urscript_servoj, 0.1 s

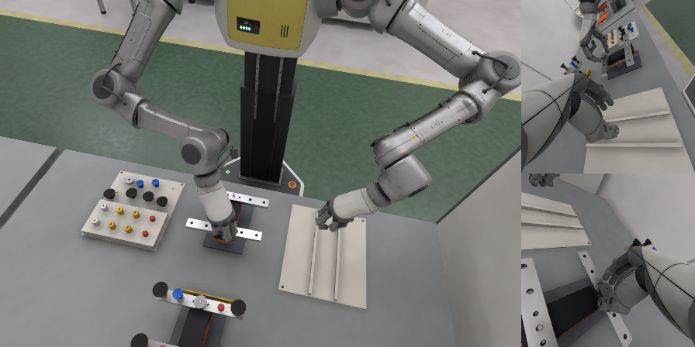R joints 44 30 -65 105 26 -65 45, 605 4 105, 1 -2 -100, 81 59 -1, 36, tips 14 25 134, 26 77 135, 7 77 136, -11 44 70. L joints 35 73 -53 116 87 -44 -27, 540 295 134, 0 0 -100, -37 93 0, 40, tips 14 -23 134, 26 -79 135, 7 -79 135, -11 -43 71. Torso joints 891. Base. Camera 968 137 860, -59 -8 -80, -20 98 5
servoj([0.7718, 0.5217, -1.1417, 1.8338, 0.4590, -1.1390, 0.7776]) # right
rq_move(166) # right
set_thumb([0.014, 0.025, 0.134]) # right
set_index([0.026, 0.077, 0.135]) # right
set_middle([0.007, 0.077, 0.136]) # right
set_ring([-0.011, 0.044, 0.070]) # right
servoj([0.6025, 1.2686, -0.9232, 2.0262, 1.5117, -0.7638, -0.4723]) # left
rq_move(158) # left
set_thumb([0.014, -0.023, 0.134]) # left
set_index([0.026, -0.079, 0.135]) # left
set_middle([0.007, -0.079, 0.135]) # left
set_ring([-0.011, -0.043, 0.071]) # left
set_torso([0.891])
set_base([0.000, 0.000, 0.0000])

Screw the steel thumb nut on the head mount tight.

servoj([0.9061, 0.6237, -1.2224, 1.7910, 0.8864, -0.8714, 0.2764]) # right
rq_move(167) # right
set_thumb([0.014, 0.025, 0.135]) # right
set_index([0.025, 0.076, 0.135]) # right
set_ring([-0.011, 0.043, 0.072]) # right
servoj([0.6022, 1.2690, -0.9230, 2.0257, 1.5128, -0.7637, -0.4733]) # left
set_base([0.000, 0.000, -0.0001])
